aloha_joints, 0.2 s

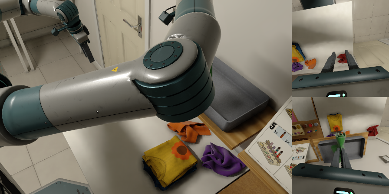R joints 124 42 -111 98 -75 79 -113, 660 -251 614, 23 4 -97, 25 96 10, 8. L joints 54 56 -61 134 63 -98 70, 484 273 343, 21 0 -98, 0 100 0, 40. Torso joints 943. Base. Camera 176 -716 1115, 37 58 -73, 84 -54 0
[0.943, 0.976, -1.062, 2.347, 1.103, -1.707, 1.218, 0.32, 2.164, 0.735, -1.945, 1.703, -1.301, 1.378, -1.972, 0.06, 0.943, 0.000, 0.000, 0.000]

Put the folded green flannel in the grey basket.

[0.945, 0.976, -1.062, 2.348, 1.104, -1.708, 1.219, 0.32, 2.167, 0.755, -1.965, 1.705, -1.346, 1.324, -1.832, 0.04, 0.942, 0.000, 0.000, 0.000]
